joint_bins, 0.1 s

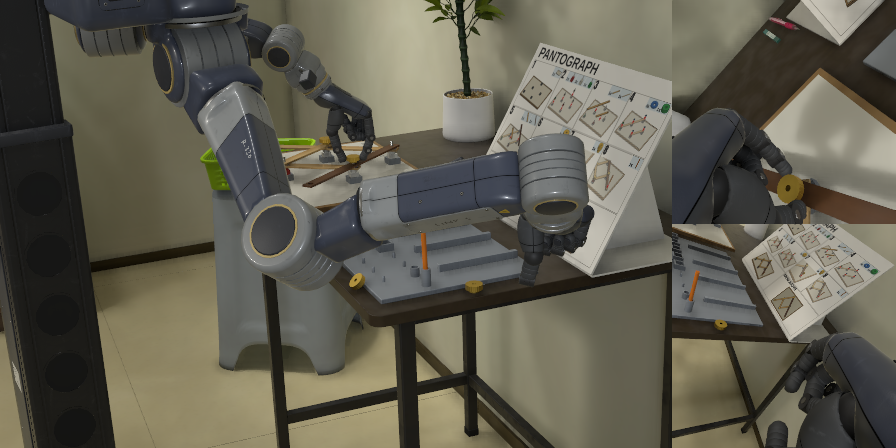R joints 87 59 -43 58 93 -109 -73, 359 -522 134, 6 30 -95, 70 67 26, 16, tips 18 25 107, 17 68 108, 6 43 74, -10 40 66, -22 39 60. L joints 65 87 -108 99 65 -38 29, 519 267 68, 1 2 -100, -96 30 0, 13, tips 14 -27 124, 16 -65 125, 7 -45 70, -10 -42 62, -21 -41 56. Torso joints 503. Base. Camera -366 -1539 629, 40 86 -33, 90 -44 -6

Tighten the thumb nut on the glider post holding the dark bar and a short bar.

128 128 128 128 128 128 128 43 128 128 128 128 128 128 128 128 128 128 128 128 128 128 128 128 128 128 128 128 128 128 0 127 127 128 129 130 128 128 128 128 128 128 128 128 128 128 128 128 128 128
